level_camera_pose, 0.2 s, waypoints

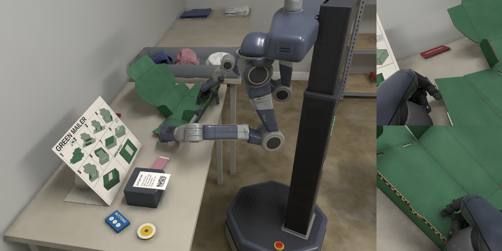R 45 794 1385, 6 100 -1, -98 6 18, 57, tips 15 -1 125, 15 100 124, 6 43 74, -10 41 66, -22 39 60. L -139 783 1082, -9 84 54, 88 32 -36, 33, tips 15 -13 124, 16 -80 126, 6 -43 74, -10 -40 66, -21 -39 60. Base. Camera 812, -4 56 83, 100 8 0
R511698596506600499402506518057t500500500i500500500m500500500r500500500l500500500 L465696520491584554588532464033t500500500i500500500m500500500r500500500l500500500 B500500500

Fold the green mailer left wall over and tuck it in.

R513702596513599497403513518043i502480502r500500498 L464696522492583555592527471034i501500500
